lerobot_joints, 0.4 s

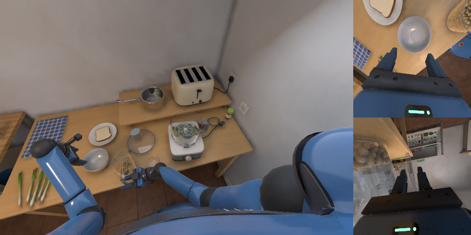R joints -39 5 63 85 -48 -103, 352 219 80, 0 95 -31, -100 0 0, 29. L joints 27 13 105 7 -105 95, 504 406 213, 25 0 -97, -84 -50 -22, 77. Torso joints 776. Base. Camera 103 -19 915, 59 -15 -79, -25 -97 0
{"right_j1.pos": -39.2, "right_j2.pos": 5.4, "right_j3.pos": 62.7, "right_j4.pos": 85.0, "right_j5.pos": -47.8, "right_j6.pos": -103.4, "right_grip.pos": 31, "left_j1.pos": 27.4, "left_j2.pos": 12.7, "left_j3.pos": 105.0, "left_j4.pos": 7.0, "left_j5.pos": -104.7, "left_j6.pos": 94.8, "left_grip.pos": 81, "t1.pos": 776.0, "forward.pos": 0.0, "left.pos": 0.0, "turn_left.pos": 0.0}

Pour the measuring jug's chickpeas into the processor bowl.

{"right_j1.pos": -39.2, "right_j2.pos": 5.5, "right_j3.pos": 62.5, "right_j4.pos": 85.1, "right_j5.pos": -47.8, "right_j6.pos": -103.6, "right_grip.pos": 0, "left_j1.pos": 27.4, "left_j2.pos": 12.7, "left_j3.pos": 104.9, "left_j4.pos": 7.0, "left_j5.pos": -104.7, "left_j6.pos": 94.8, "left_grip.pos": 81, "t1.pos": 776.0, "forward.pos": -0.2, "left.pos": 0.0, "turn_left.pos": 0.0}
